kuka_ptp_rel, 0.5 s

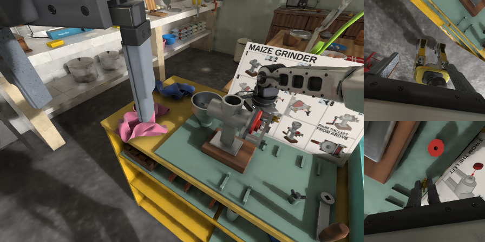R joints 92 10 -125 44 -62 68 -86, 595 -152 36, 0 0 -100, 92 40 0, 14. L joints 114 38 -61 122 -47 113 -82, 246 134 369, 0 0 -100, 0 -100 0, 110. Torso joints 430. Base. Camera 122 15 470, 73 13 -67, 18 -98 0

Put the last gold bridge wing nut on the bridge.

R: PTP_REL {A1 0.94, A2 7.68, A3 5.48, A4 -3.02, A5 7.51, A6 8.73, A7 -3.63}
R: GRIP(0.3)
L: PTP_REL {A1 0.00, A2 -0.07, A3 -0.03, A4 -0.05, A5 -0.03, A6 0.00, A7 0.00}
